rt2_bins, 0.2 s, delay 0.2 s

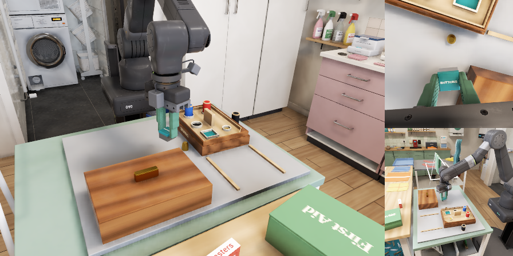R 622 -76 92, 0 0 -100, 92 39 0, 31. Base. Camera 1202 -292 435, -79 39 -48, 43 90 2

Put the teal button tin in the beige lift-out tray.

0 126 160 128 129 127 102 198 128 128 128
